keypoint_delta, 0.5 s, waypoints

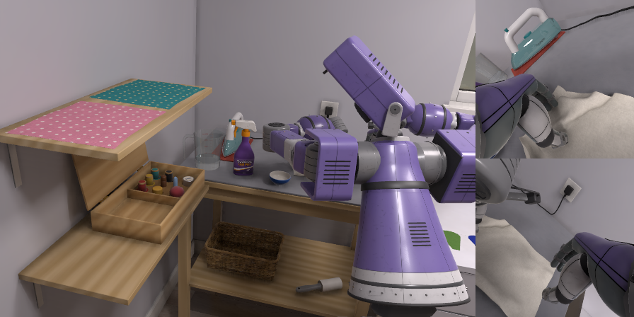R 559 563 1424, 0 100 5, -2 -5 100, 41, tips 15 19 125, 21 74 125, 4 75 126, -12 75 122. L 326 656 1487, 0 100 0, 85 0 -53, 50, tips 15 -14 124, 21 -79 125, 4 -79 125, -13 -80 121. Base. Camera 676, 2 40 92, 100 -6 0

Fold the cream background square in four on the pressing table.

R500500500t500500500i500500500m500500500r500500500 L500502500503500498496500503t500500500i500500500m500500500r500500500 B500500500
